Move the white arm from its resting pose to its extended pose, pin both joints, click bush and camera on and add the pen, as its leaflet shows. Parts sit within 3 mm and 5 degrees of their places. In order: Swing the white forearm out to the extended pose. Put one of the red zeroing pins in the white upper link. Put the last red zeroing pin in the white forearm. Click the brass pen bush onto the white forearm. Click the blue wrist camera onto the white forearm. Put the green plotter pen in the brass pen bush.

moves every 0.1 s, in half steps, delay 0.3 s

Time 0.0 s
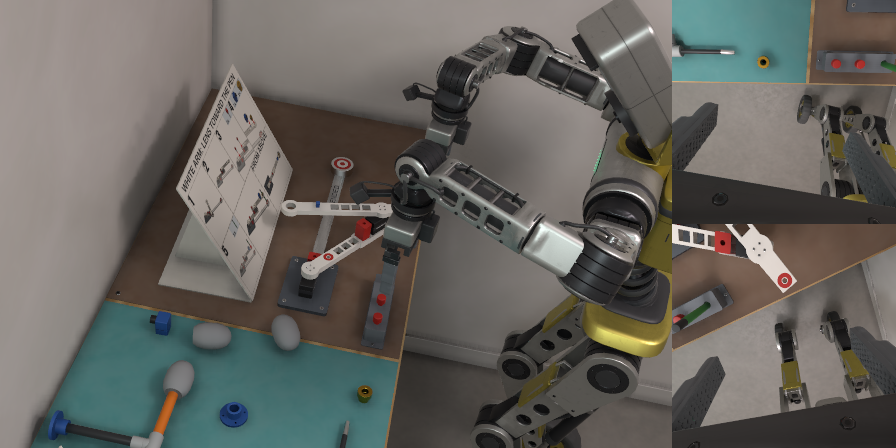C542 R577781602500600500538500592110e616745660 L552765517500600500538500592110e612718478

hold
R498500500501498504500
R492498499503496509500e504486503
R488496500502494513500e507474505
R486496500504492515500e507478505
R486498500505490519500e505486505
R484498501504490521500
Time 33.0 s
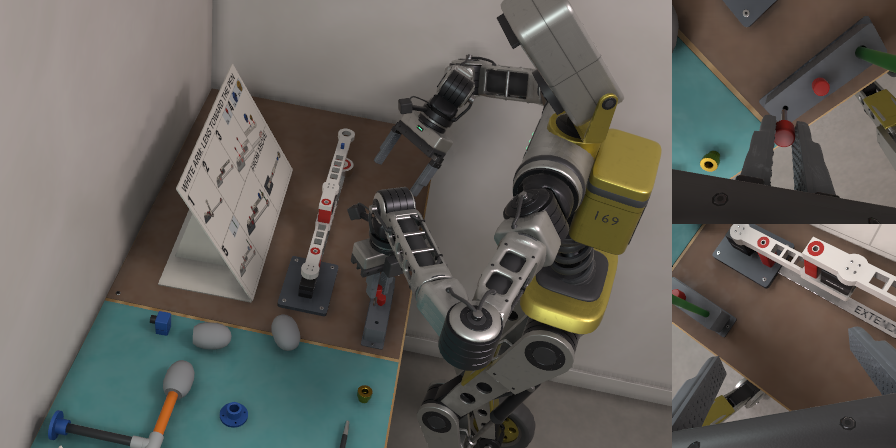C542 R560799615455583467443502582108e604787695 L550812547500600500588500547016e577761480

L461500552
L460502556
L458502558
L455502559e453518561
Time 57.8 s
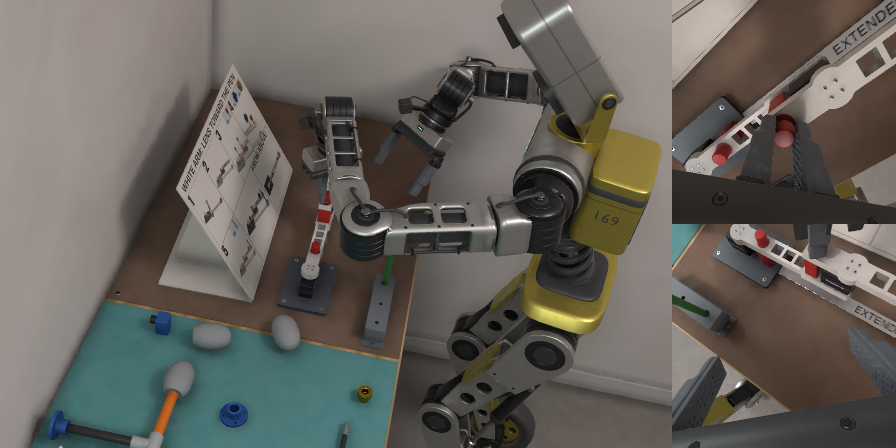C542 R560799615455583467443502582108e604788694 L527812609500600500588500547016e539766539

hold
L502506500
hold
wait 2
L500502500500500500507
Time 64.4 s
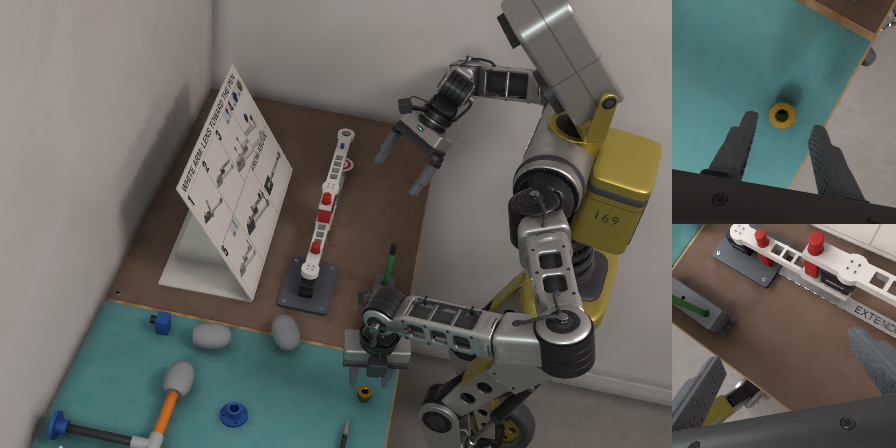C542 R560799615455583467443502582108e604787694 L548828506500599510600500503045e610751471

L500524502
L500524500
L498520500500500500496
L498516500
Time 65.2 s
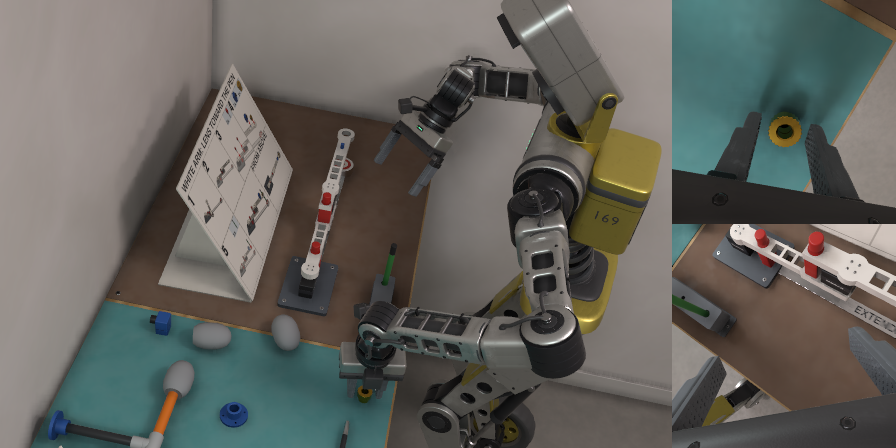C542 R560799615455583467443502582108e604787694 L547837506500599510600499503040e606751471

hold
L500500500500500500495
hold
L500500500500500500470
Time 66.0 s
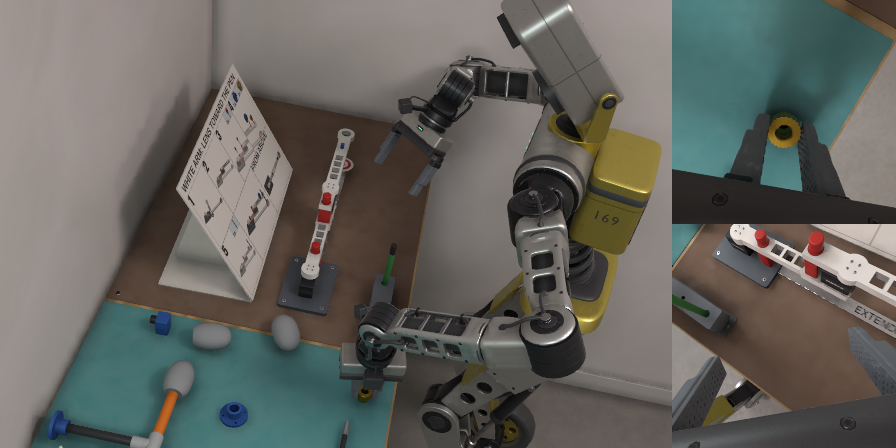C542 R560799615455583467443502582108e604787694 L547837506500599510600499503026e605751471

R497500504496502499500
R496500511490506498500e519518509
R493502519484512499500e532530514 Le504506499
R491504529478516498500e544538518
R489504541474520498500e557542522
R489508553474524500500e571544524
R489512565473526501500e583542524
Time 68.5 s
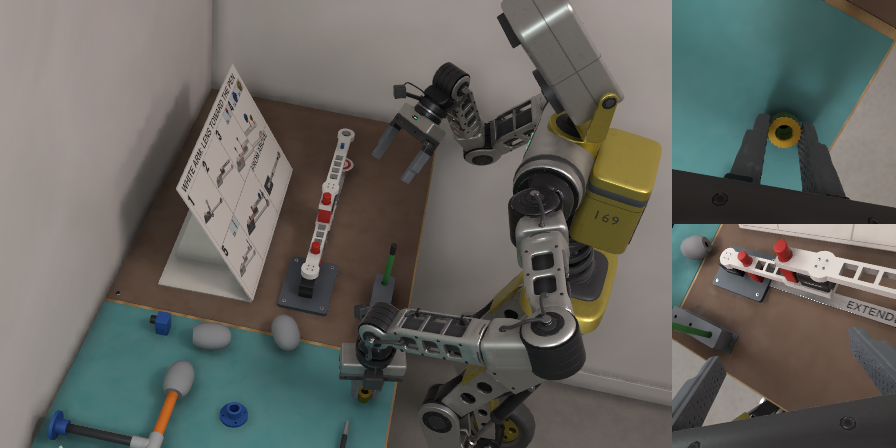C542 R558800623451576458456520587108e617817673 L547837506500599510600499503026e606752471

R503508529493510503500e531500542
R504508533491512503500e536498549
R504506533491512503500e536494549
R502508533493514503500e539492547
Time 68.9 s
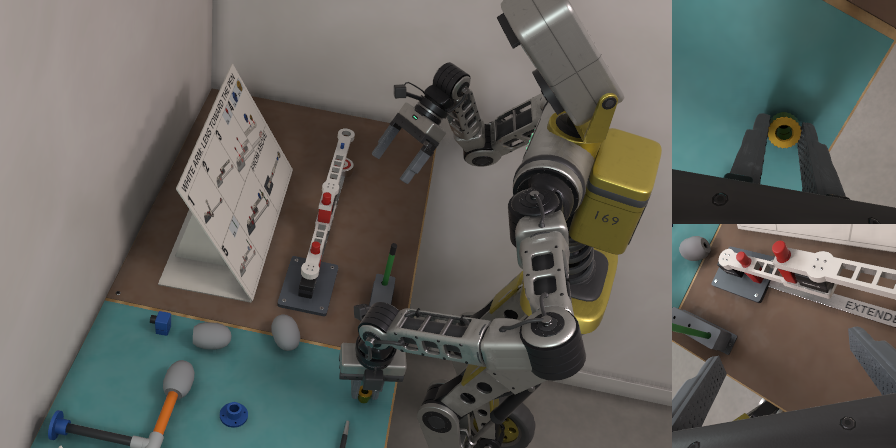C542 R558800624450576458457520588108e618817674 L547837506500599511600499503026e606752471

R504508533493514503500e539490547
R504508535493512503500e541488546
R502508533494510501500e541488544
R503504521496506501500e526490525
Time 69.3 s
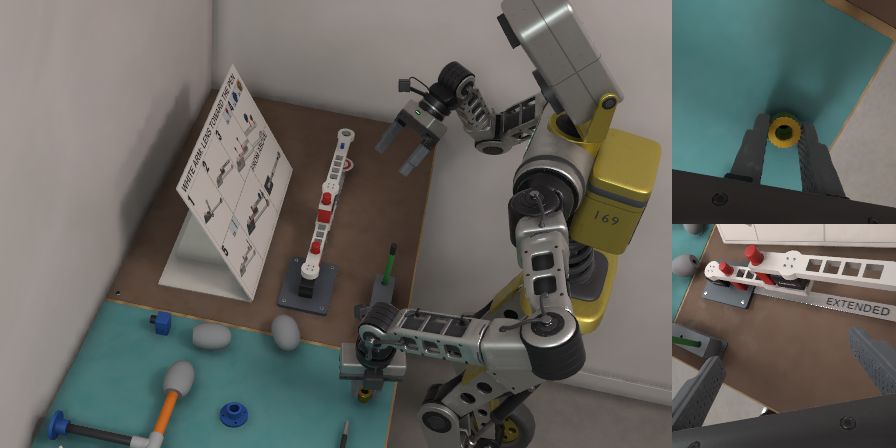C542 R559802631444572459465525591108e626816685 L547837506500599510600499503026e606752471

Re511498508
R500500500
hold
hold
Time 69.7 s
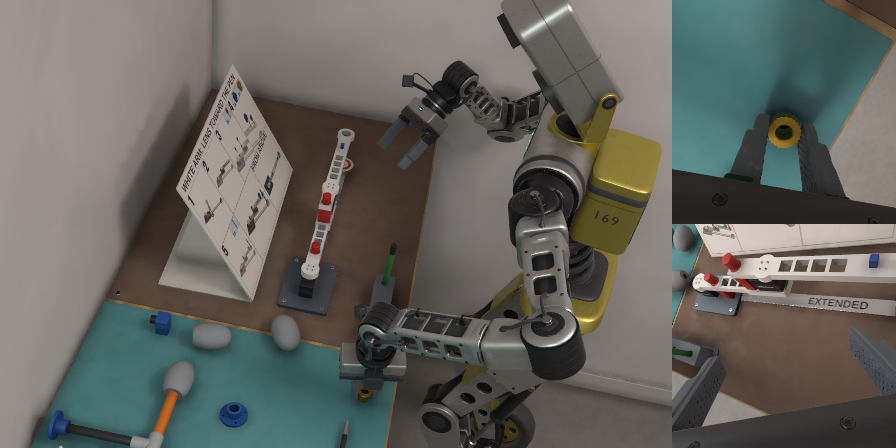C542 R560803638440570460472528592108e634814693 L547837506500599510600500503026e606752471

Re497514479
Re495528459
Re494532450
Re493524458
hold
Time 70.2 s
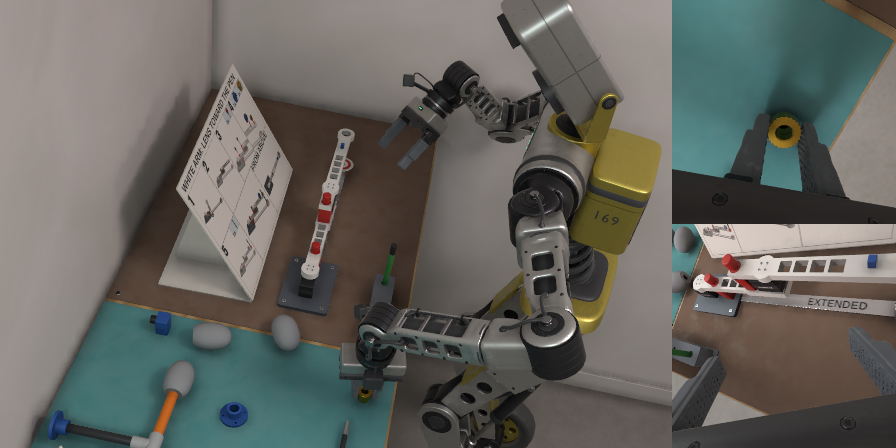C542 R560803638440569460472528592108e634815691 L547837506500599510600499503026e606752471

hold
L500498500
L500490500
L500482500
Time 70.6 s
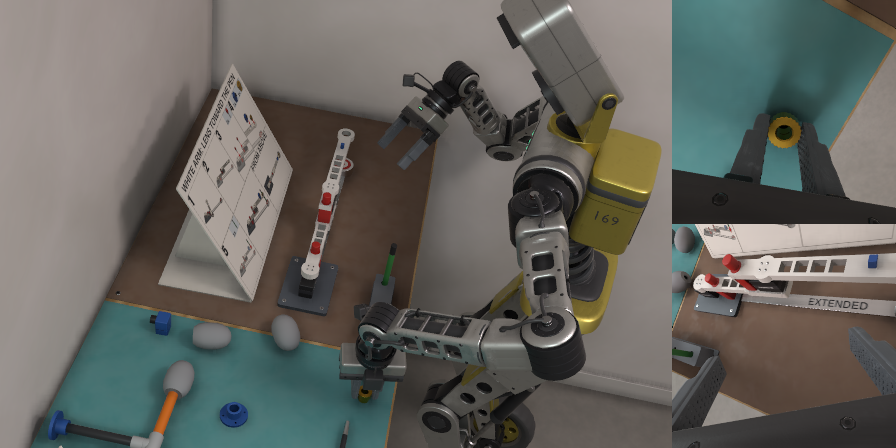C542 R559803638440569460472528592108e633820683 L547837506500599510600499503026e606753471

L500476500
L502474500
L500474500
L498476500
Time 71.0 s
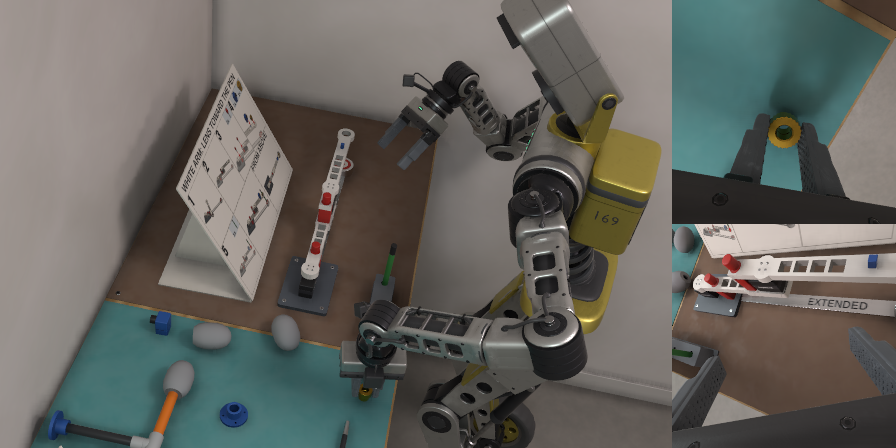C542 R559803638440570460472528592108e633820684 L547835506500599510600500503026e607752471

L493470505
L486460510
L479448515
L473438516
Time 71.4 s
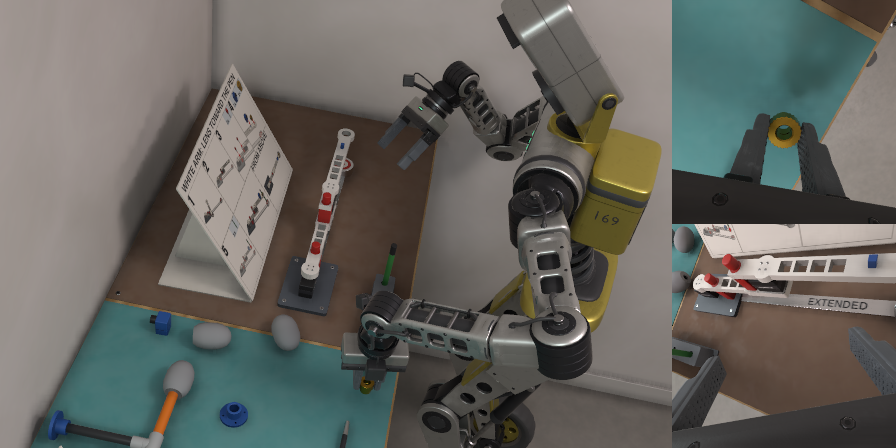C542 R560803638440570460472528592108e633820684 L547830506500599510600500503026e609752471

L471432517
L472430520
L474434520
L475440518
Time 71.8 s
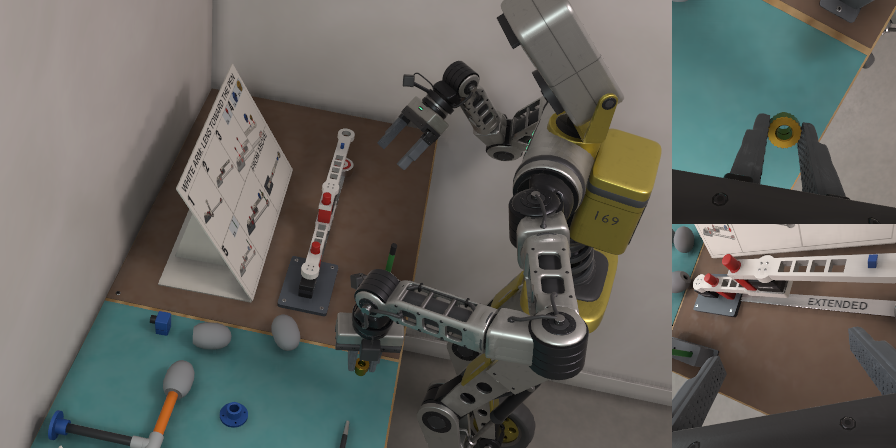C542 R560803638440570460472528592108e633820684 L543819509500599510600500503026e606752471

L475446514
L480456511
L490476508
L497492504
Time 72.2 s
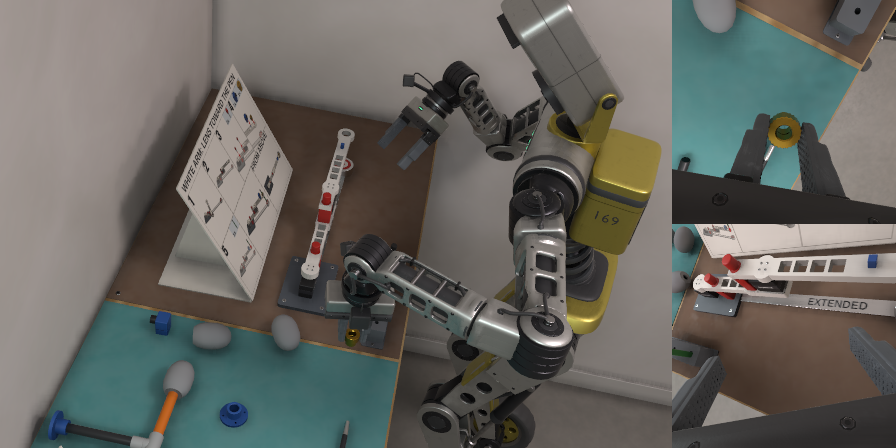C542 R560803638440570460472528592108e633820684 L537804513500599510600500503026e600753472

hold
hold
B500500499
B499500489
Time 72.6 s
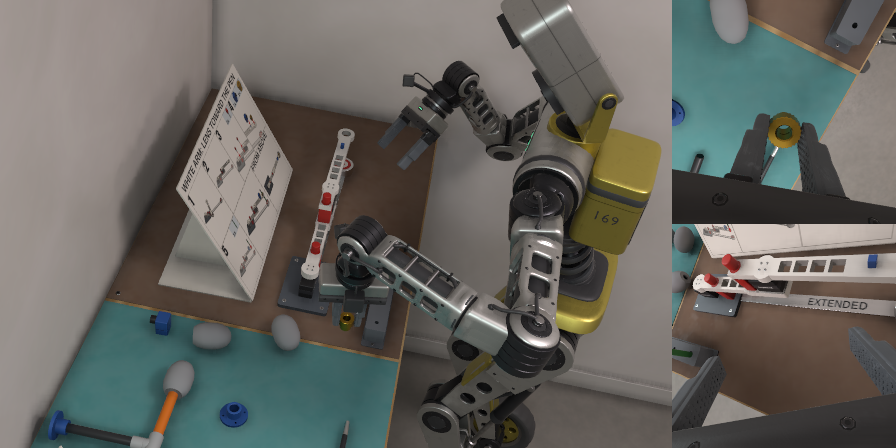C542 R560803638440570460472528592108e633820684 L535798515500599510600499503026e596754473

B498500472
R500500502 L500500502 B496500455
R500500502498502500500 B495500446
R502500502 L500500502 B496500446
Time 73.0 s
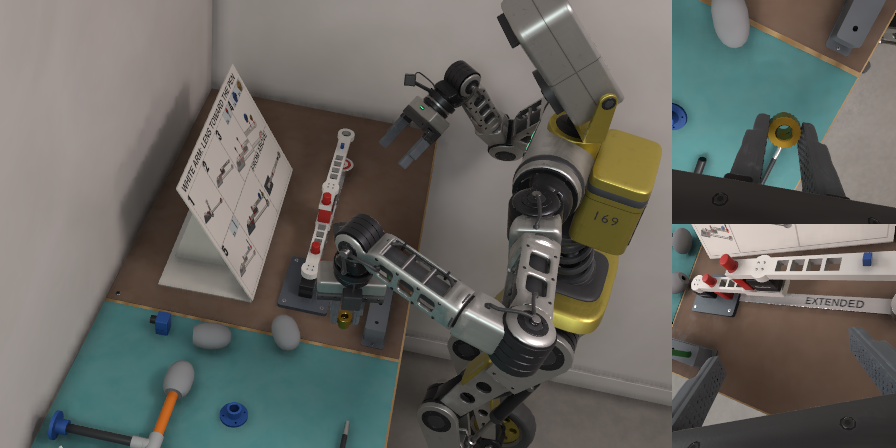C542 R561803639439570462474528592108e634820684 L533798517500599511600500500026e595754473

R502500500500500500500 B497500455
B498500472
R498500498 L500498498
L501498496
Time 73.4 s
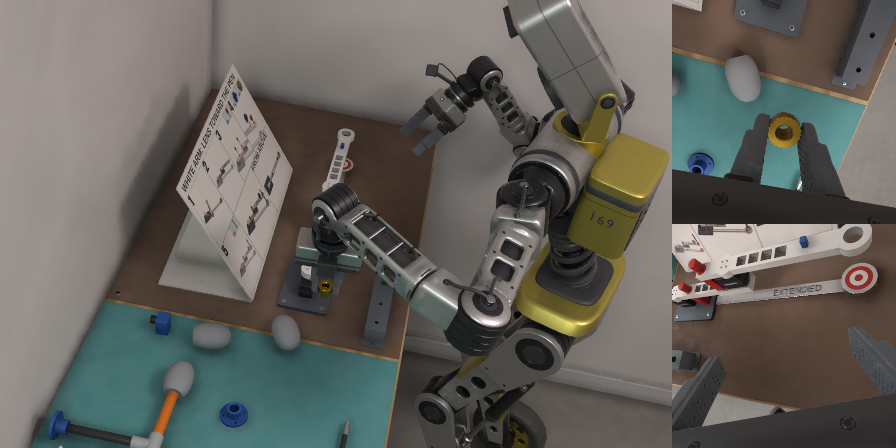C542 R571803652434569472489529595108e650820684 L524798535502599510599499485026e579754482

hold
hold
R500500500
hold
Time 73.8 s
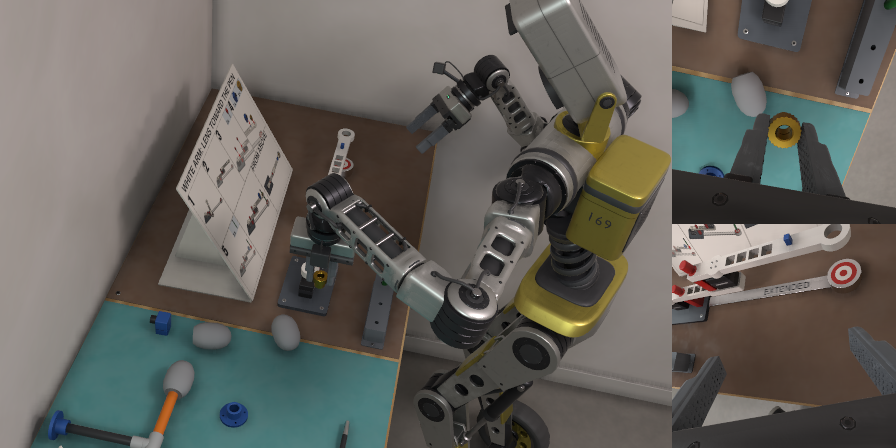C542 R573803654433569474492529596108e654820683 L523798539502599510598499482026e574754485

hold
L503502517
L504502535
L504500547
L506500550
L507500554
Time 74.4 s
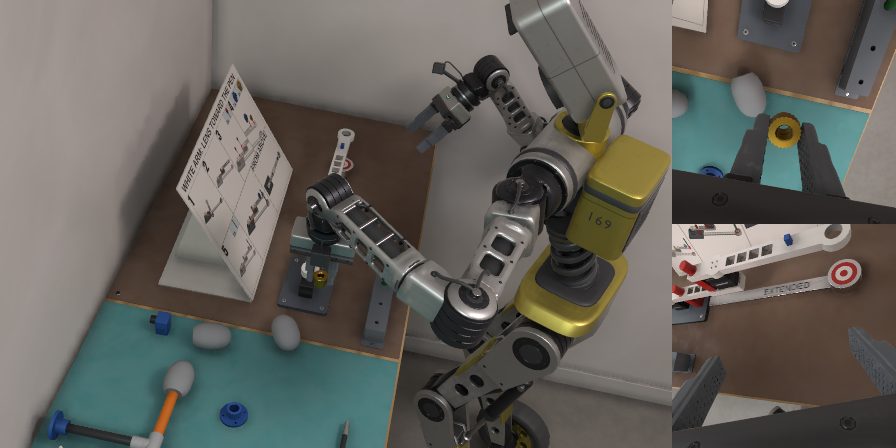C542 R573803654433569474492528596108e654820683 L523798540502599510598500482026e574754485

L508502560
L509504566
L508504570
L507502574
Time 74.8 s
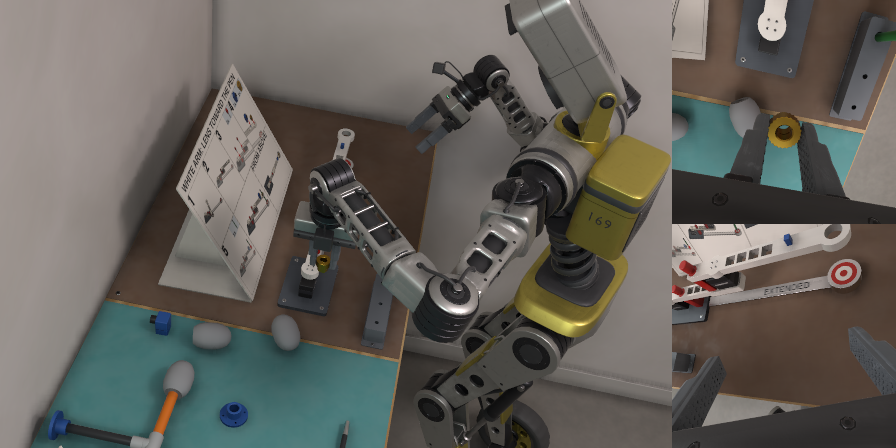C542 R573803654433569474492528596108e654820683 L524798551502599510598499482026e567756489

L507500578
L506500580
L508502583
L510504585e451508563
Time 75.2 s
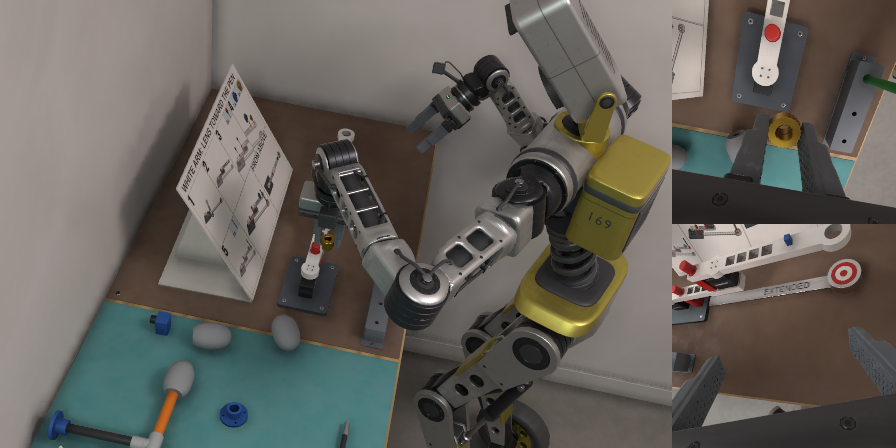C542 R573803654433569474492528596108e654820683 L526799566502599510598499482026e556759497

L510502583
L508500585
L508500585
L508500585
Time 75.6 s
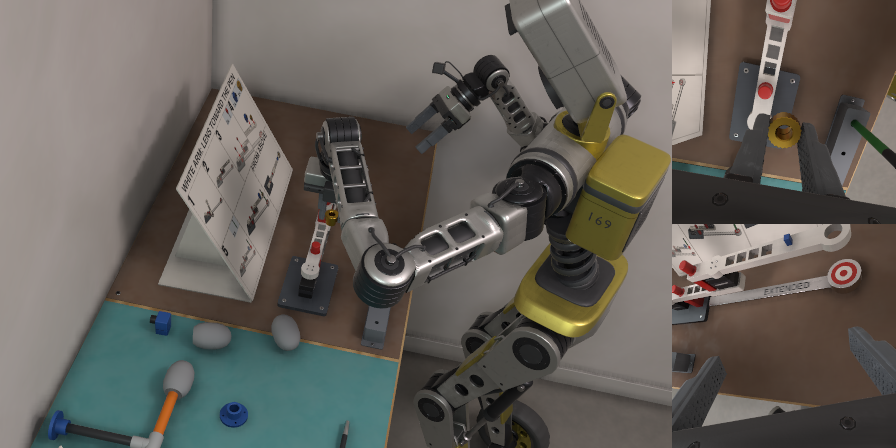C542 R573803654433569474492528596108e654820683 L528800584503599510598499482026e544762511

L510502583
L510502583
L510502583
L508500581
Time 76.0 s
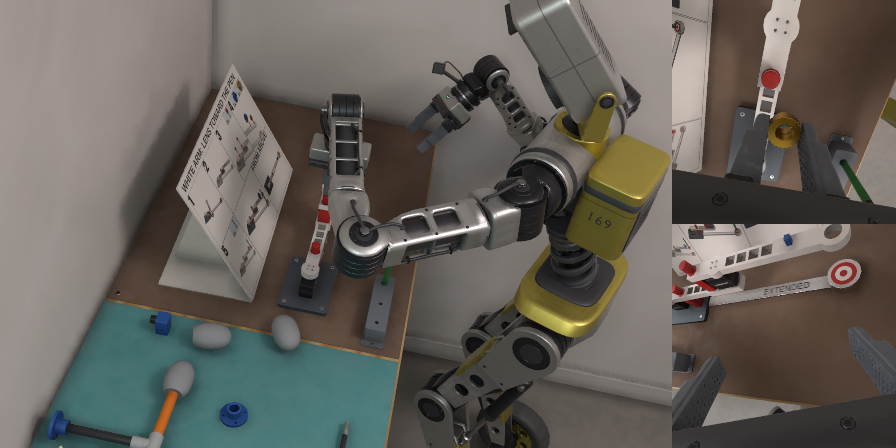C542 R573803654433570474492528596108e654820683 L530800603503600510598499482026e536763528

L508500581
L507502578e497494575
L507504576e502494571
L508504572e505494566
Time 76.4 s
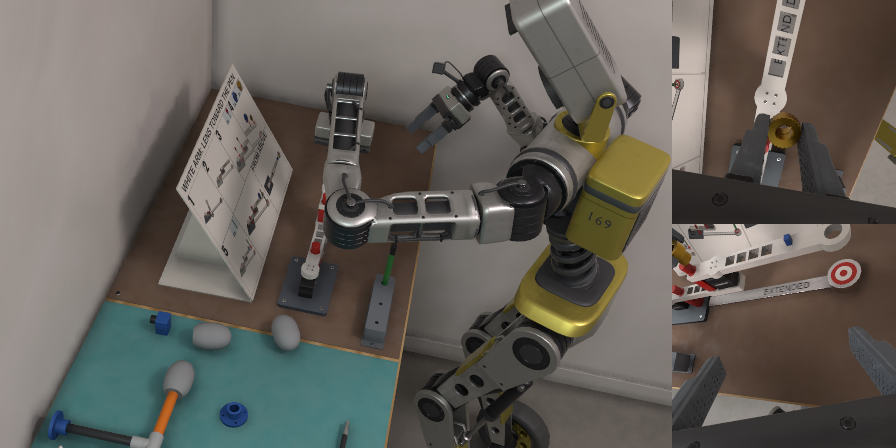C542 R573803654433570474492528596108e654820683 L532800621503600510598499482026e532764546

L507502568
L505502566
L508502562
L507502556502500502500
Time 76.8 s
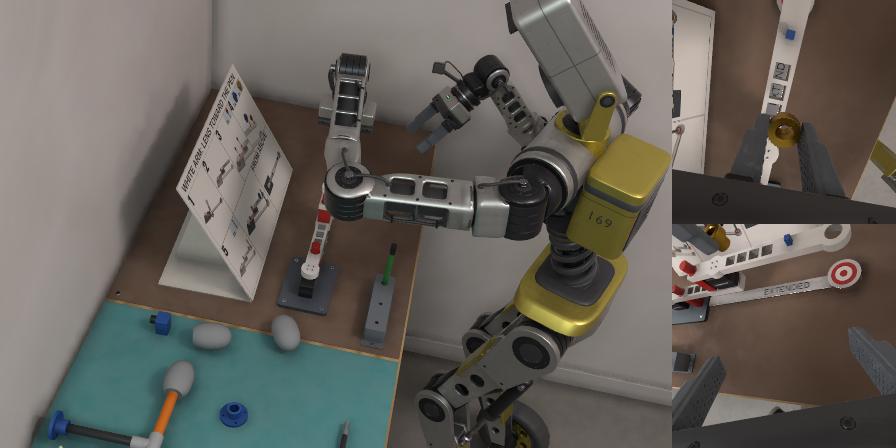C542 R573803654433569474492528596108e655820683 L534801638503599510598499482026e532763562

L505500552
L506500548
L505502543
L503504531
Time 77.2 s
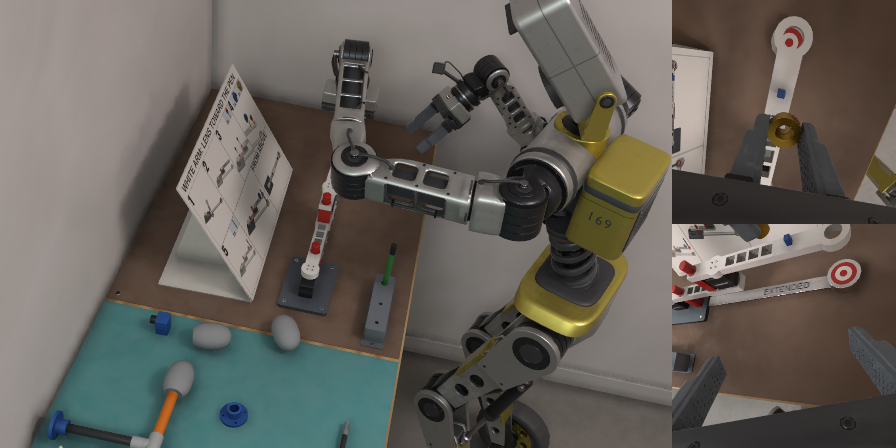C542 R573803654433569474492528596108e654820683 L536802651502599510598500482026e535762575

L503508521
L501512518
L503514521
L501514520
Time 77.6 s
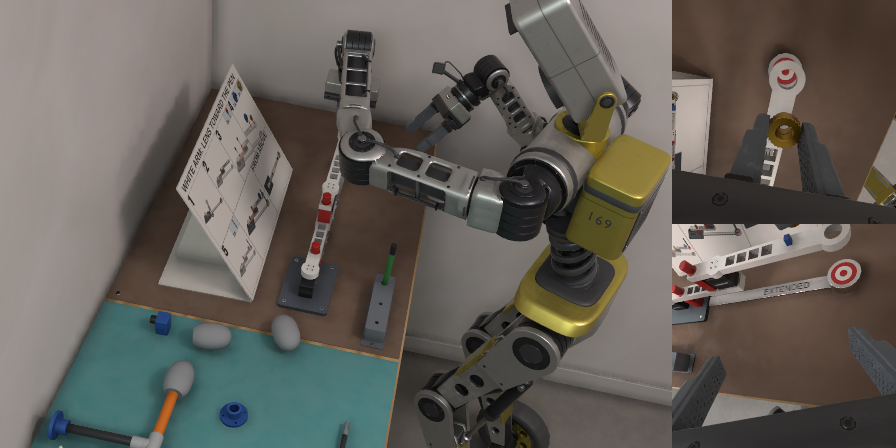C542 R573803654433569474492529596108e654820683 L537802660502599510598500482026e539761584

L501514518
L501514516
L501510516
L500506510
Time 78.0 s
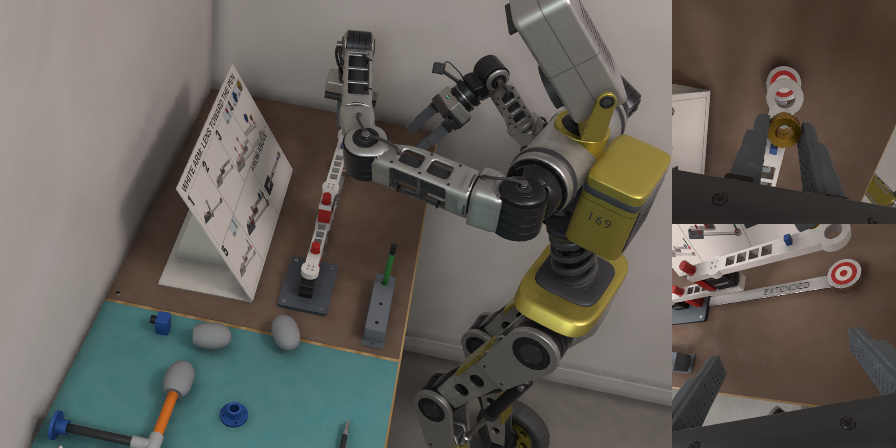C542 R573803654433569474492529596108e654820683 L537805665502599510598500482026e541762588

hold
hold
hold
L500500500
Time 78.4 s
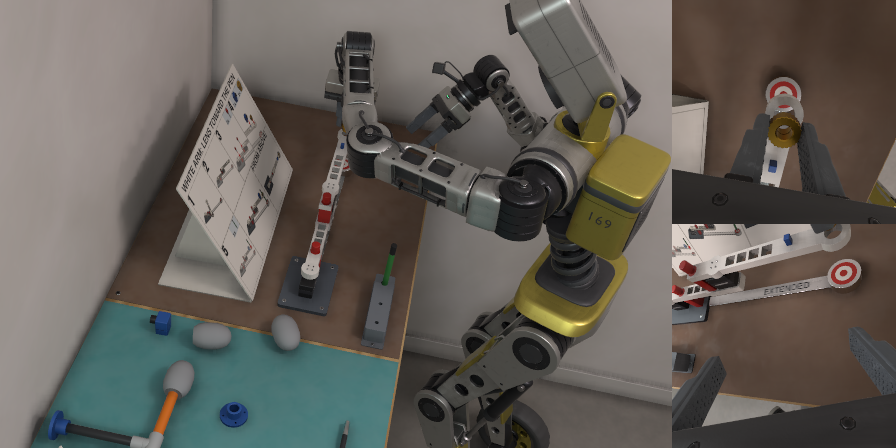C542 R573803654433569474492529596108e654820683 L537807668502599510598500482026e543763591

L500502502
L500504502
L500506500
L500506500
L500506500
L502504500
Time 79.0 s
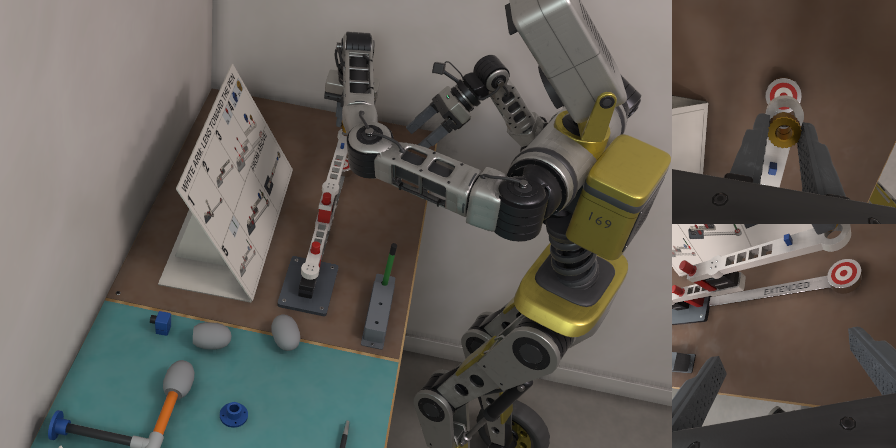C542 R573803654433569474492529596108e654820683 L537808668502599510598500482026e543763591

L502504502
hold
hold
hold
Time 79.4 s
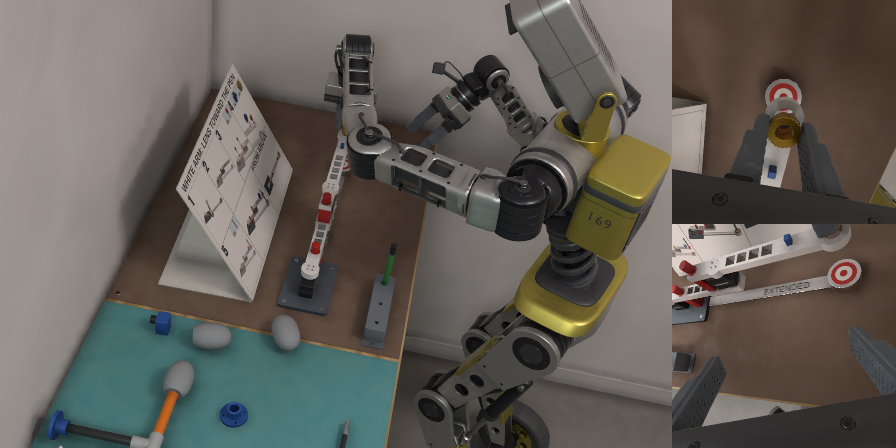C542 R573803654433569474492529596108e654820683 L537809668502599510598500482026e543764591

hold
L500502502
hold
L502504500
L502504500
L500504500
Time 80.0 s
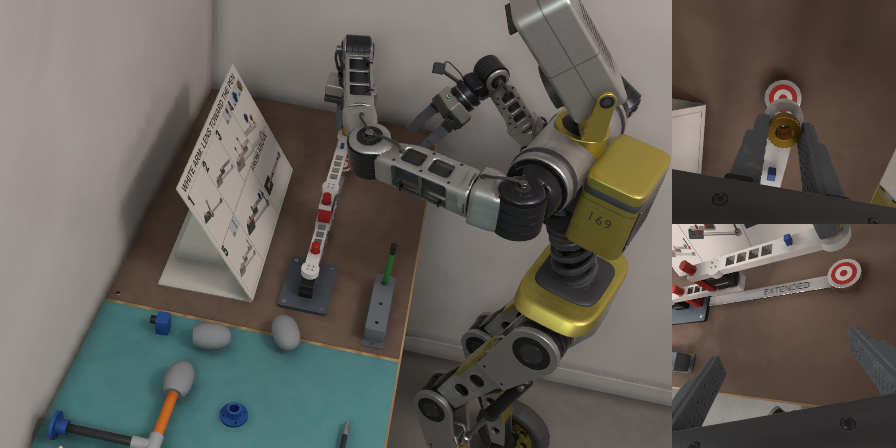C542 R573803654433569474492529596108e654820683 L537810668502599510598500482026e543764591

L500504500
L500506500
L500504500
L500504500
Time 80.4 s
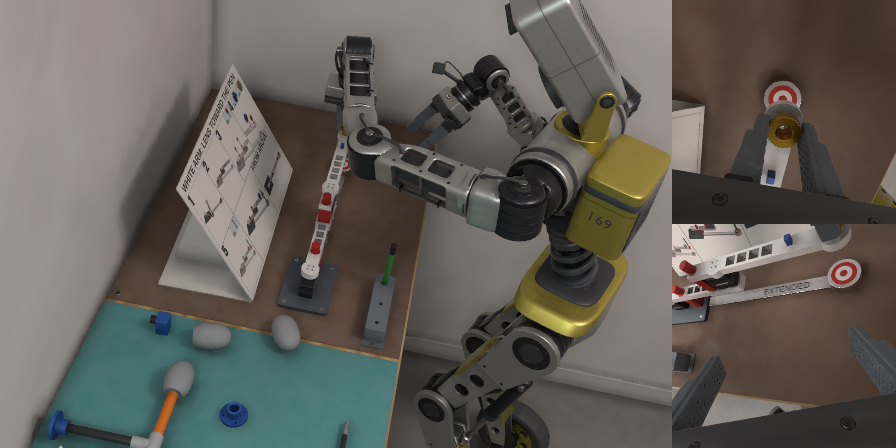C542 R573803654433569474492529596108e654820683 L538811668502599510598500482026e543765591

L500504500
L500506502
L500506502
L500504500
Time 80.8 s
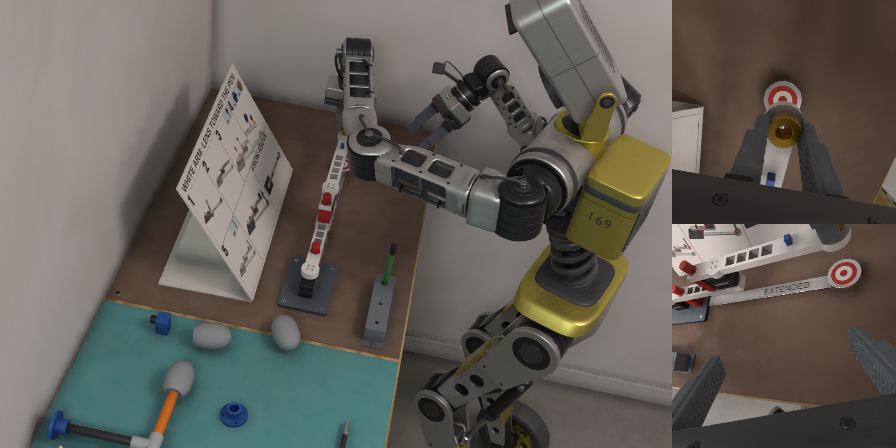C542 R573803654433569474492529596108e654820683 L538812668502599510598500482026e543765591

hold
hold
hold
L500502500
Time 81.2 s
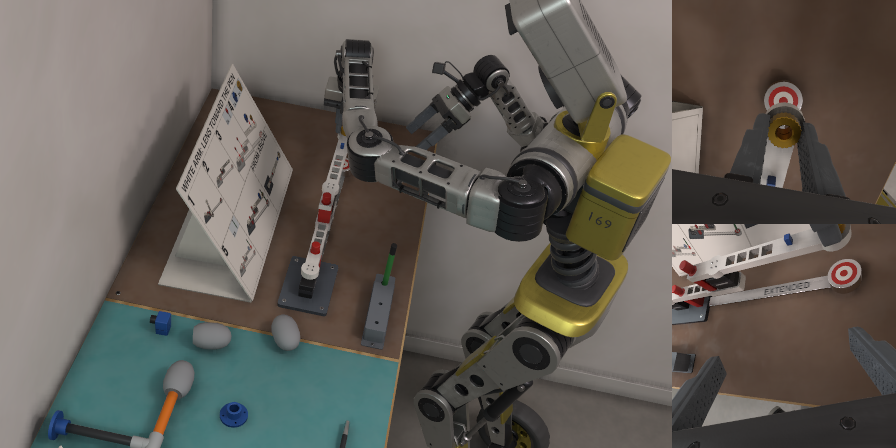C542 R573803654433569474492529596108e654820683 L537813668502599510598500482026e543766591

L502504500
hold
L500506502
hold
L500508502
hold
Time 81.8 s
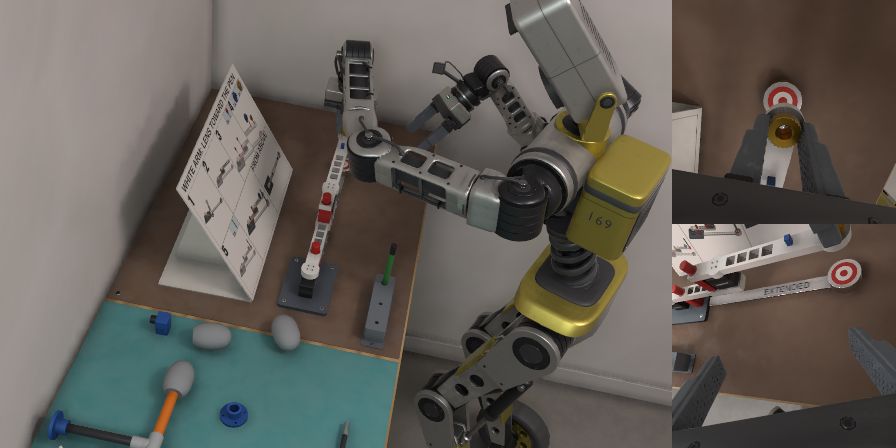C542 R573803654433569474492528596108e654820683 L538813668502599510598500482026e543766591

L500508502
L500510500
L500512500
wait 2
L500510502
L500508502
L500506502
L500502502
L500498500
L500496500
L500494500
L500492502
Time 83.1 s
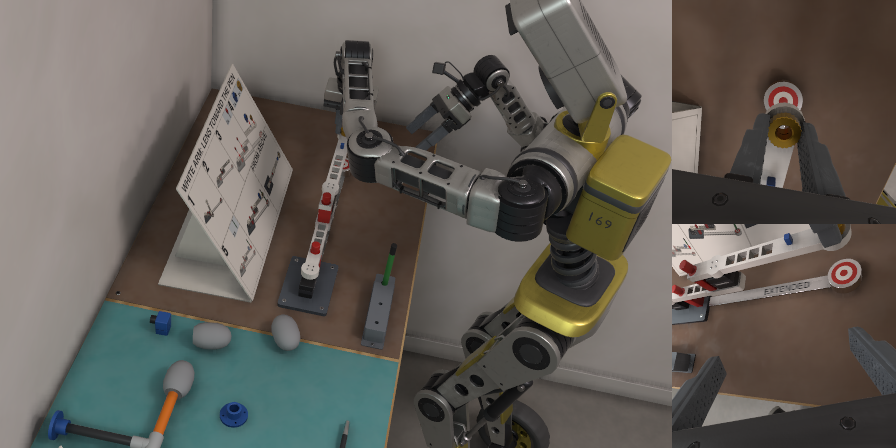C542 R573803654433569474492528596108e654820683 L537813668502599510598500482026e543766591

hold
hold
hold
hold
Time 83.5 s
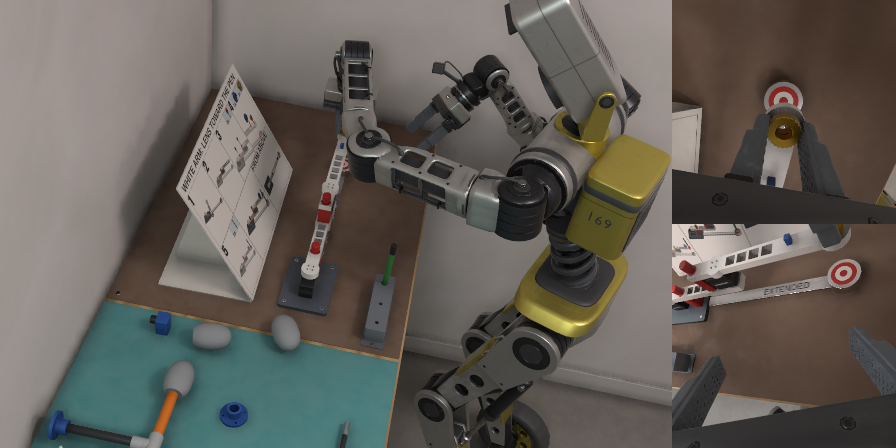C542 R573803654433569474492529596108e654820683 L537813669502599510598500482026e543766591

L502498500
L502494500
L500490500
L500490500
L500492500
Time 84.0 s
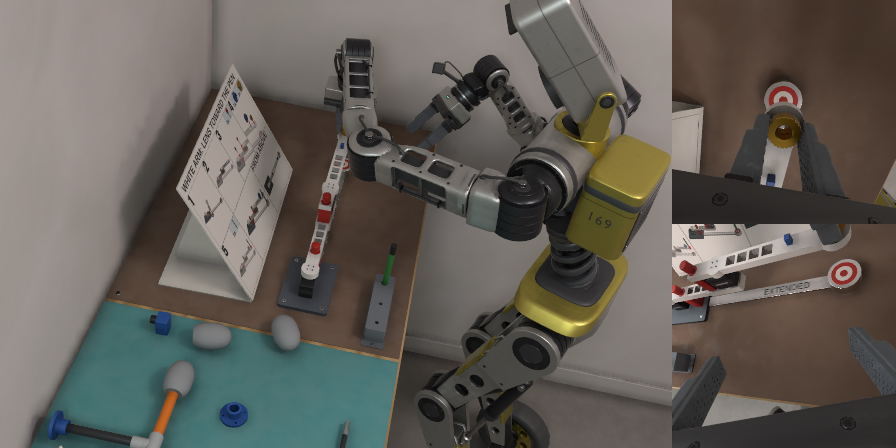C542 R573803654433569474492529596108e654820683 L537812668502599510598500482026e543766592

L500494500
hold
L500502500
L500504500
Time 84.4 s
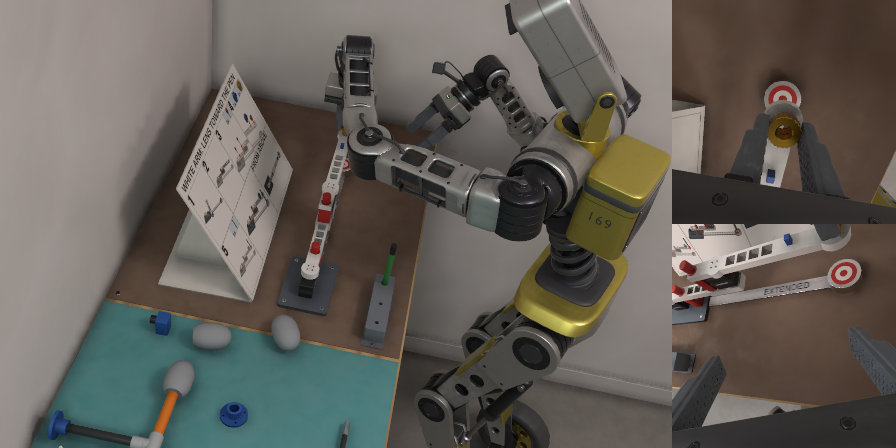C542 R573803654433569474492529596108e654820683 L538810669502599510598500482026e543765592

L500506502
L500506502
L500508502
L500510502
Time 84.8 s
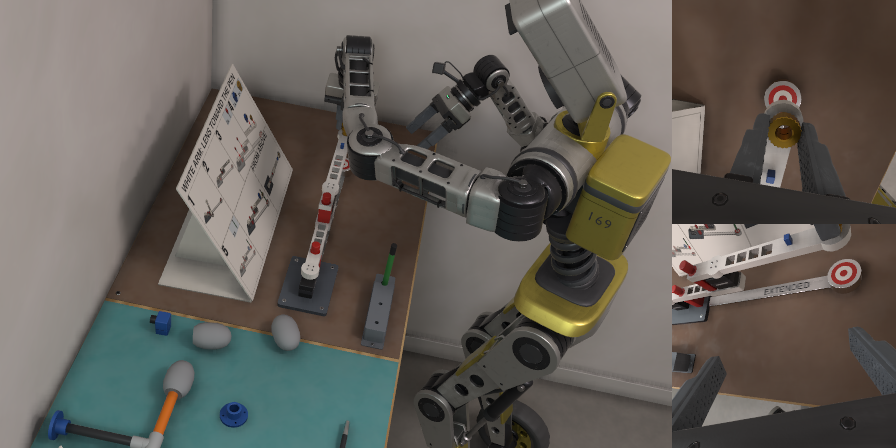C542 R573803654433569474492529596108e654820683 L537810669502599510598500482026e543765592

L500510502
L502506502
hold
L502504502
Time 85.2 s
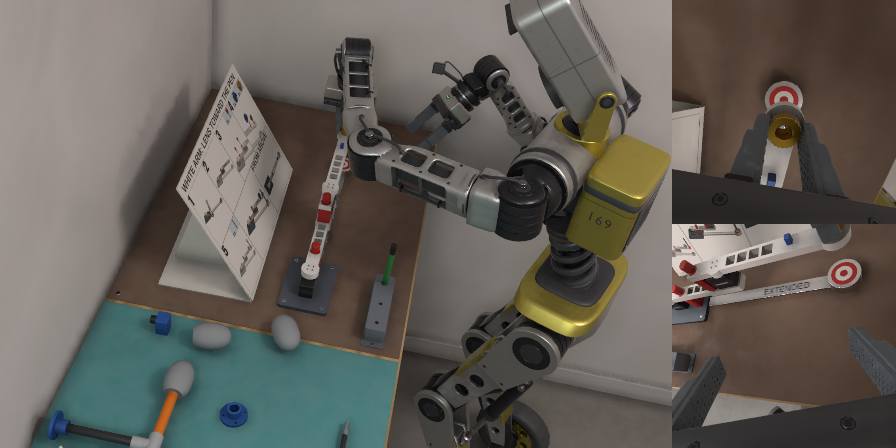C542 R573803654433569474492529596108e654820683 L537812669502599510598500482026e543765592

Le498494498
hold
hold
L502500502
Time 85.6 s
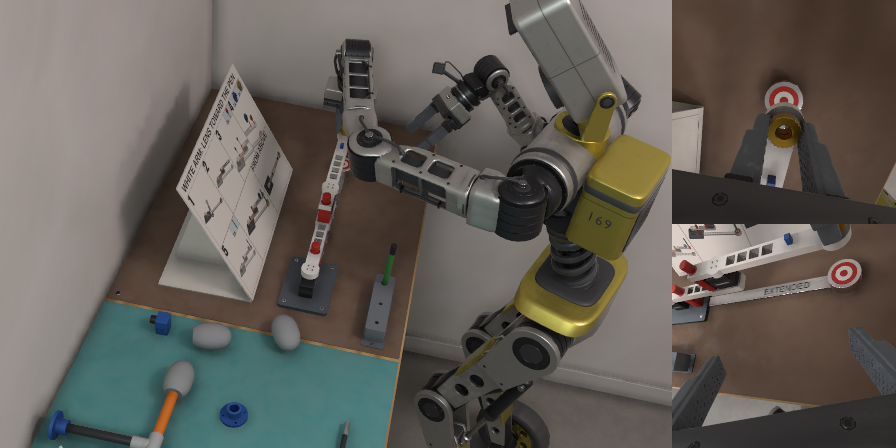C542 R573803654433569474492528596108e654820683 L537813669502599510598500482026e543766592

L502502500
L500504500
L500506502
L500508502
L500510502
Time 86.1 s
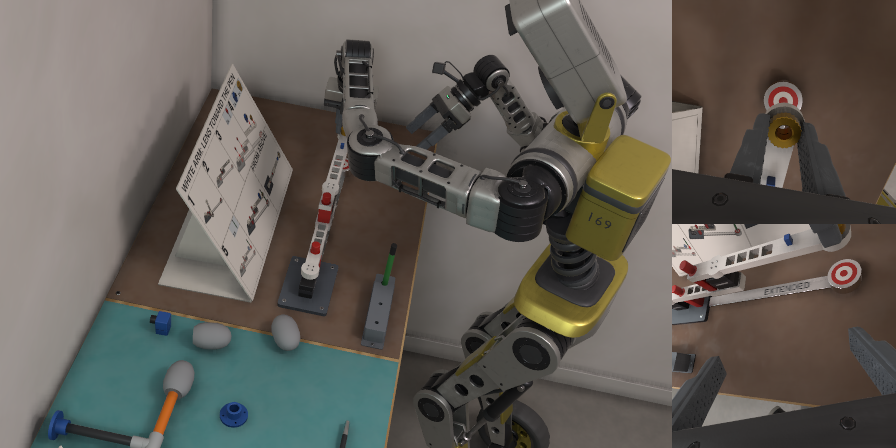C542 R573803654433569474492528596108e654820683 L537813668502599510598500482026e543765591

L500510502
L500512502
L500514502
L502516502
L502518502
L500520502
L500522502
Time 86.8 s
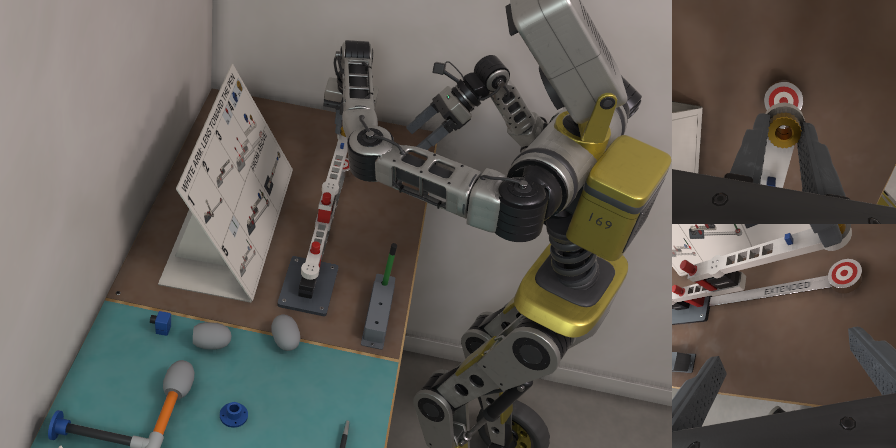C542 R573803653433569474492528596108e654820683 L537813668502599510598500482026e543765591

L500524502
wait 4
L500522502
L500518502
L500516502
L500514502
L502510502
L502508502
L500504502
hold
L500502502
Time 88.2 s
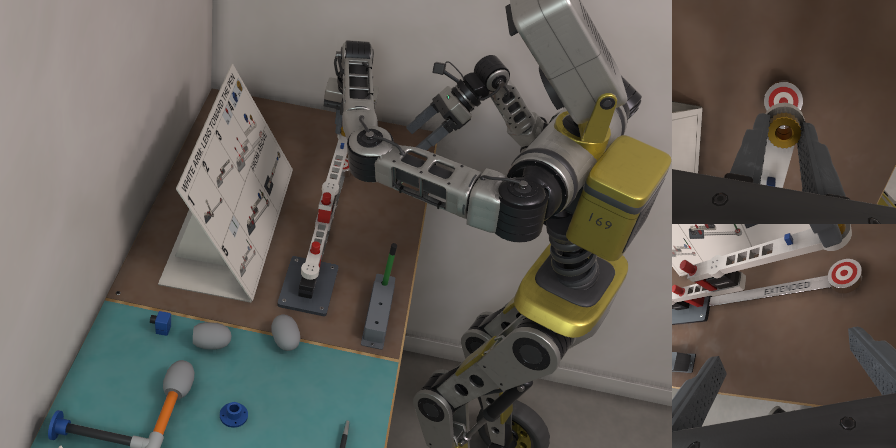C542 R573803654433569474492528596108e654820683 L537813668502599511598500482026e543766591

hold
L500500500
hold
L500498502
hold
L502496502
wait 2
L502498502
L500502502
hold
L502502502500500500515
L502502502500500500505
hold
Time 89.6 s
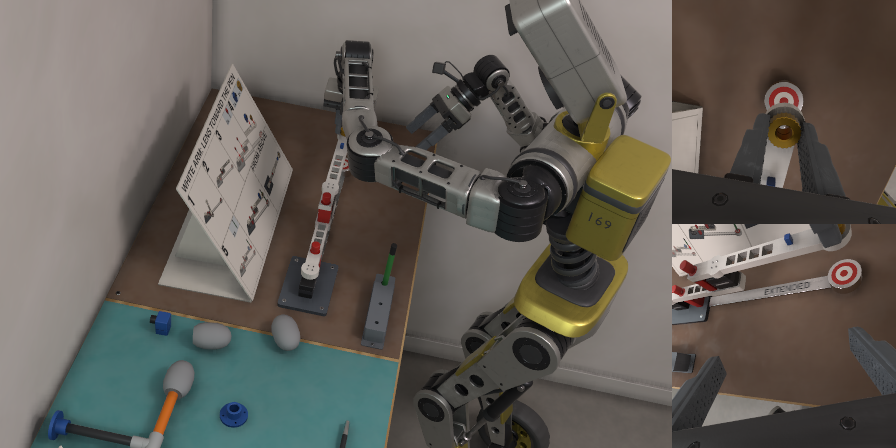C542 R573803654433569474492528596108e654820683 L537813668501599510598500482026e543766591

hold
L500502500500500498515
hold
hold
